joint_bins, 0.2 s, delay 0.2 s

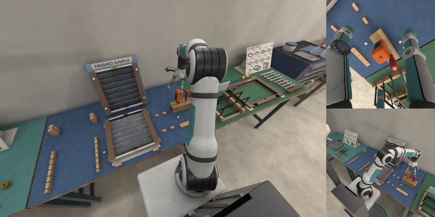R joints 24 30 84 0 66 67, 608 -239 275, 0 0 -100, 0 -100 0, 158, tips 0 -90 147, 81 -26 150, 53 73 147, -53 73 147, -81 -26 150. Torso joints 753. Base. Camera 13 154 846, 59 -26 -77, -40 -92 0

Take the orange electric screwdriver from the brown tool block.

128 131 130 128 123 128 230 128 134 128 122 130 128 125 123 128 131 124 128 133 129 128 128 128 128 128
